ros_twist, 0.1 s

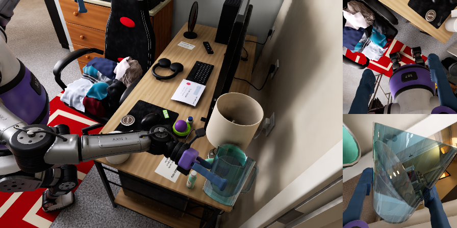R 653 -777 286, 55 -83 -7, -54 -42 72, 95. L 446 -6 493, 0 0 -100, 0 -100 0, 100. Camera 392 -928 803, 33 60 -73, 91 -42 6

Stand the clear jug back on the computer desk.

right_twist: {linear: {x: 0.008, y: 0.008, z: -0.010}, angular: {x: -0.31, y: 0.35, z: 0.00}}
right_gripper: {position: 0.085}
left_twist: {linear: {x: 0.000, y: 0.000, z: 0.000}, angular: {x: 0.00, y: 0.00, z: 0.00}}
left_gripper: {position: 0.100}
